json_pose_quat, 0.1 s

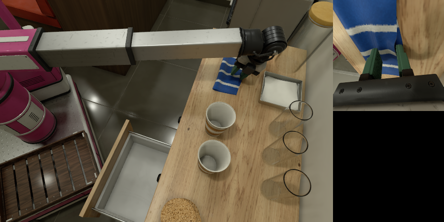R 410 981 827, -20 -19 -96, 69 67 -27, 30. Camera 744 506 1467, -42 20 -89, 43 90 0
{"arm": {"position": [0.410, 0.981, 0.827], "rotation": [0.054, -0.387, -0.912, 0.127], "gripper": 0.030}}

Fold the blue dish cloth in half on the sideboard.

{"arm": {"position": [0.421, 0.991, 0.846], "rotation": [0.047, -0.388, -0.914, 0.111]}}
